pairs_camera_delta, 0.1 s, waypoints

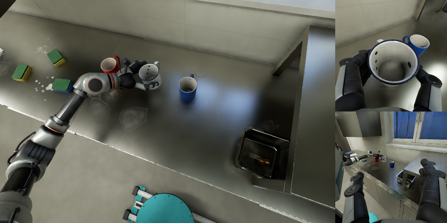R 272 414 129, -30 -85 43, 94 -35 -3, 126, tips 0 -75 145, 23 74 147, 0 74 147, -23 74 147. L -76 -156 702, 83 -24 51, 46 80 -37, 74, tips 0 49 145, 23 -39 146, 0 -42 147, -23 -41 146. Camera 712, -11 -35 -93

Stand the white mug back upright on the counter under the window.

R: position x=+0 y=+0 z=+0 | L: position x=-16 y=-11 z=+35 rotation rx=+0.1 ry=-1.5 rz=-3.2 grip=-15 thumb thumb_x=+0 thumb_y=-22 thumb_z=-2 index index_x=+0 index_y=+11 index_z=-1 middle middle_x=+0 middle_y=+16 middle_z=-2 ring ring_x=+0 ring_y=+14 ring_z=-2
